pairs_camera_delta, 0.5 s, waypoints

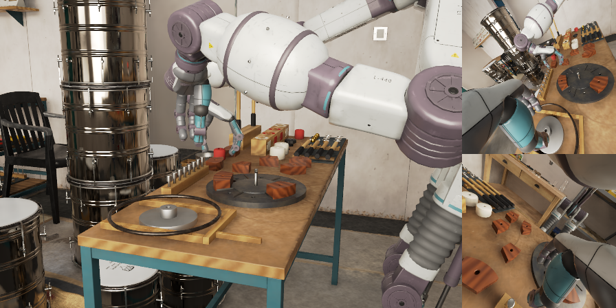R -37 -20 1411, 0 98 21, 99 4 -17, 68, tips 21 14 153, 30 102 155, 6 102 154. L -81 -43 987, 0 97 22, 33 21 -92, 50, tips 21 -23 153, 29 -93 154, 6 -93 154. Camera 390, 1 -98 -22

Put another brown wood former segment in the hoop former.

R: position x=-13 y=-16 z=+109 rotation rx=+0.2 ry=+1.7 rz=+0.4 grip=+1 thumb thumb_x=+0 thumb_y=-1 thumb_z=+0 index index_x=+0 index_y=+0 index_z=+0 middle middle_x=+0 middle_y=+0 middle_z=+0 | L: position x=+0 y=+0 z=+0 grip=+1 thumb thumb_x=+0 thumb_y=+0 thumb_z=+0 index index_x=+0 index_y=+1 index_z=+0 middle middle_x=+0 middle_y=+0 middle_z=+0
